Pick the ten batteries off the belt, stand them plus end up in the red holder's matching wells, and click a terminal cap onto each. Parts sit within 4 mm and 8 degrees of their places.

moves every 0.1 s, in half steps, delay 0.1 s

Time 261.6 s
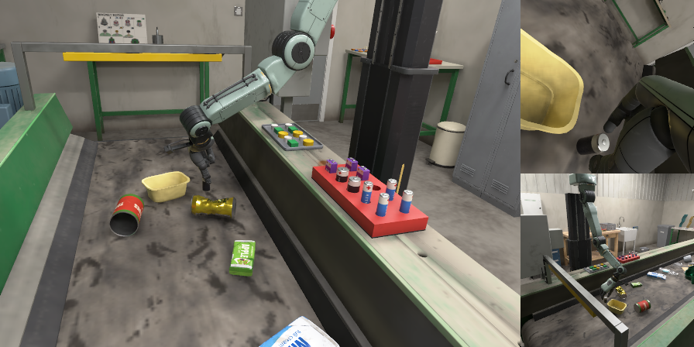C525 R463636537528596508471500596023t519527649i520585650m508553589r487548580e525531529

R500506500
R500504500
hold
hold
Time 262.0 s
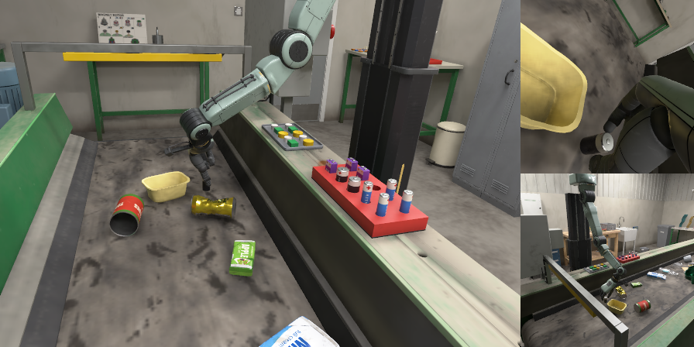C525 R462637537528596508471500596023t519527649i520585650m508553589r487548580e524531529

Rt500503500i500496500
Rt500506500i501493500
Ri501493500
Rt500505500i501493500
Rt500504500i501493500
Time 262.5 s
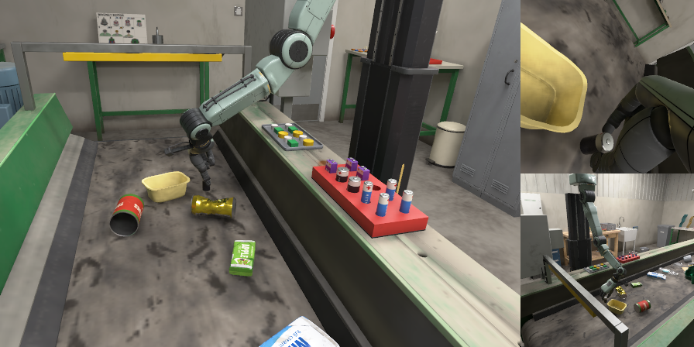C525 R463637537528596508471500596013t520533649i521577651m508553589r487548580e524531529

Rt500504500i501493500
Rt500503499i500495498
Rt501510497i502488496m500500497r500501497
Rt502517495i503482494m500500496r500500496
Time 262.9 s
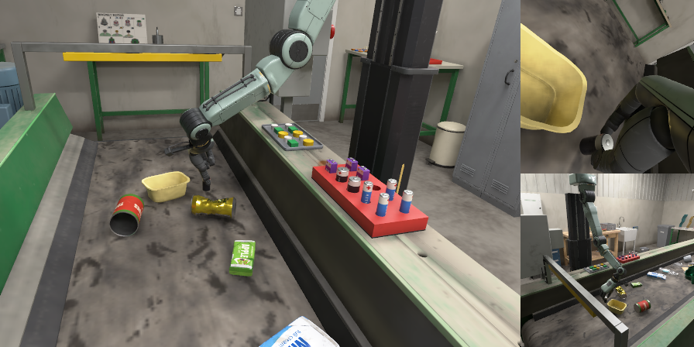C525 R463637537528596508471500596011t520534649i521574650m508553589r487548579e524531529

Rt502520494i503481493
Rm500500496r500500497
Rm500500496r500500497
R500498500i503481494m500500496r500500497
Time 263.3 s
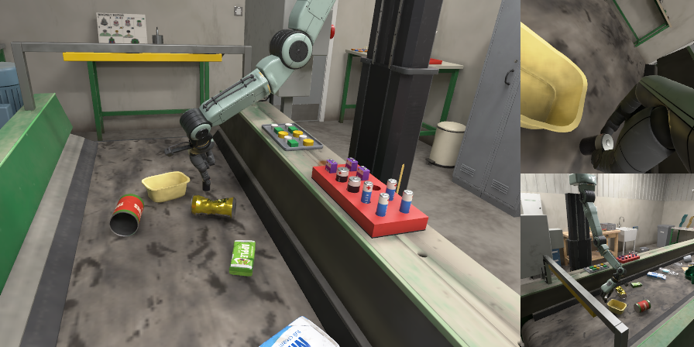C525 R463637537528596508471500596009t520535648i521573650m508553584r487549575e524531529

R500496500m500500496r500501497
R500492500m500500496r500501497
R500488500
R498484499m500500497r500501497
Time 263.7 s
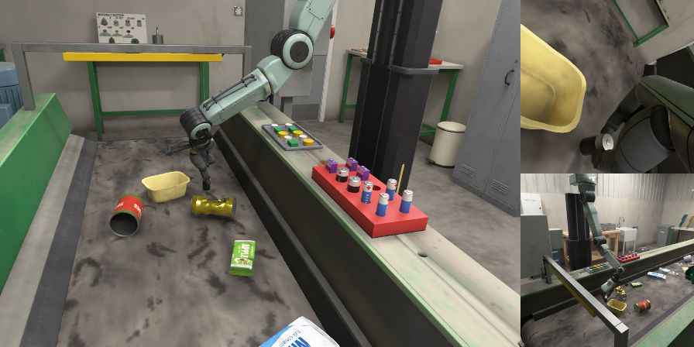C525 R463636537528596508471500596009t520535648i521574650m508553579r487549571e526532530

R498482499
R500482500
R502484501m500501499r500502499
R500490500
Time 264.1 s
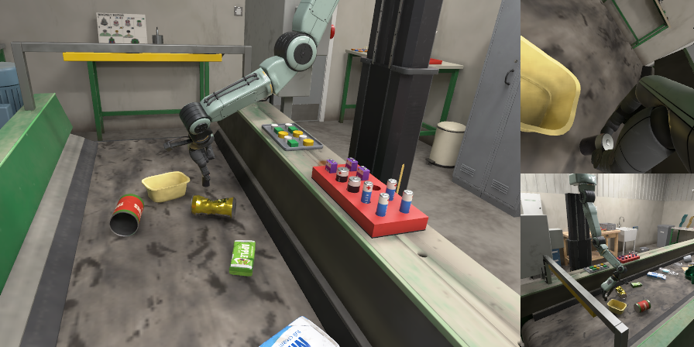C525 R463632537528596508471501596009t520535648i521574650m508553577r486550568e529533531

R500496500
hold
hold
R501494498
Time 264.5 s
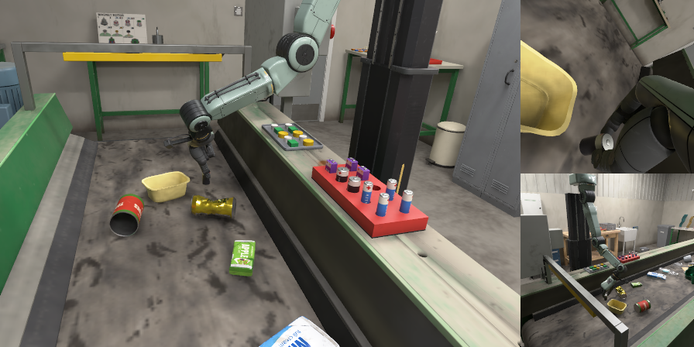C525 R463631537528596508471501596010t520535648i521574650m508554576r486552568e529533531

R501486494500498500500
R508476486501494498500
R513468477501490498500
R519462462502484497500
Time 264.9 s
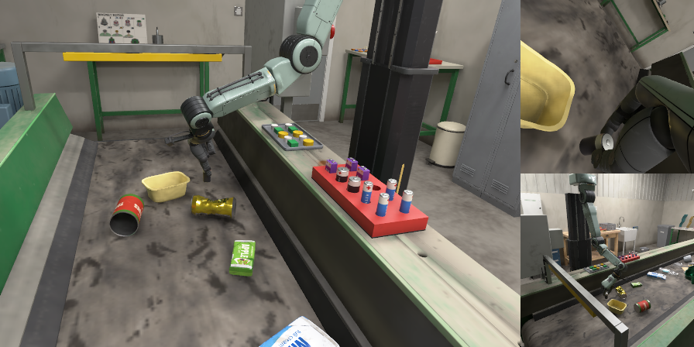C525 R464626534528596510467500594010t520535648i521574650m508554576r486552568e534535532

R528462449503478495500
R533464441500472496500
R536468440500470496500
R540468440501470494500
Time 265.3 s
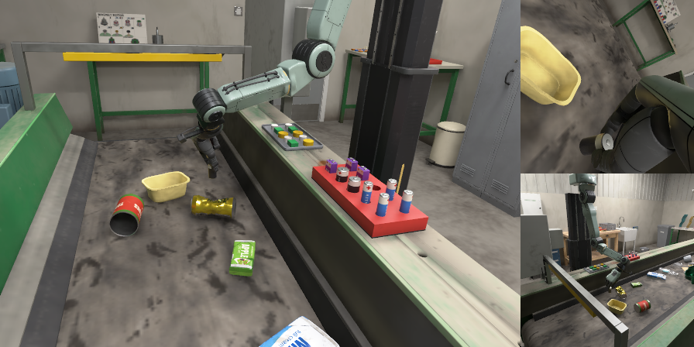C525 R471618522528595517448500586010t520535648i521574650m508554576r486552568e544537532

R544466438500468496500
R543464439498468495500
R543464439498468495500
R542464441497468496500
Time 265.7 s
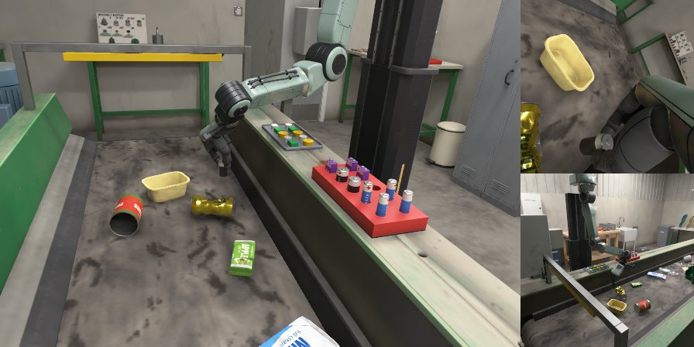C525 R481610508526594524429502570010t520535648i521574650m508554576r486552568e553539534

R544464442497470496500
R546464443497470496500
R546464443495468497500
R546464446495468497500
